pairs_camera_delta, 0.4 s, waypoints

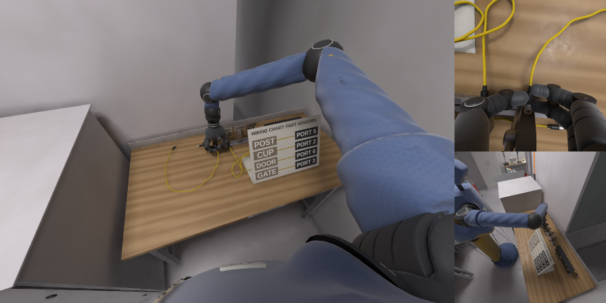R -66 -13 966, 2 70 72, -94 25 -22, 3, tips 0 -15 158, 15 10 160, -15 12 159. Base. Head -15 48. Camera 772, 0 -66 -75

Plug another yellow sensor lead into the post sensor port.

position x=-2 y=-6 z=+3 rotation rx=+0.1 ry=+0.0 rz=+0.0 grip=-3 thumb thumb_x=+0 thumb_y=+13 thumb_z=-8 index index_x=+0 index_y=-11 index_z=-6 middle middle_x=+0 middle_y=-11 middle_z=-6
